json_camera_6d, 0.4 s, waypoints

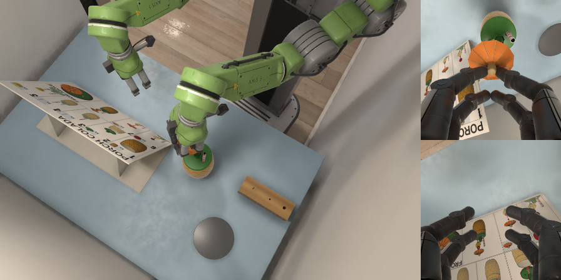R -218 -171 928, -1 29 96, 60 76 -23, 40, tips 18 -28 147, 18 28 147, -18 28 147, -18 -28 147. L -68 3 803, -20 36 91, 40 88 -26, 8, tips 18 13 147, 18 -11 147, -18 -8 145, -18 7 145. Base. Camera 1040, 2 -29 -96
{"right": {"position": [-0.218, -0.171, 0.928], "rotation": [0.798, -0.573, 0.187, 0.603, 0.765, -0.228], "gripper": 0.040, "thumb": [0.018, -0.028, 0.147], "index": [0.018, 0.028, 0.147], "middle": [-0.018, 0.028, 0.147], "ring": [-0.018, -0.028, 0.147]}, "left": {"position": [-0.068, 0.003, 0.803], "rotation": [0.896, -0.311, 0.317, 0.398, 0.880, -0.260], "gripper": 0.008, "thumb": [0.018, 0.013, 0.147], "index": [0.018, -0.011, 0.147], "middle": [-0.018, -0.008, 0.145], "ring": [-0.018, 0.007, 0.145]}, "base": [0.000, 0.000, 0.000]}

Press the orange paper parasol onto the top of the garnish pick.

{"right": {"position": [-0.218, -0.171, 0.928], "rotation": [0.798, -0.573, 0.186, 0.603, 0.765, -0.228], "gripper": 0.041, "thumb": [0.018, -0.029, 0.146], "index": [0.018, 0.028, 0.147], "middle": [-0.018, 0.028, 0.147], "ring": [-0.018, -0.028, 0.147]}, "left": {"position": [-0.067, 0.003, 0.804], "rotation": [0.896, -0.311, 0.317, 0.397, 0.880, -0.262], "gripper": 0.021, "thumb": [0.018, 0.020, 0.147], "index": [0.018, -0.020, 0.147], "middle": [-0.018, -0.016, 0.146], "ring": [-0.018, 0.016, 0.146]}, "base": [0.000, 0.000, 0.000]}
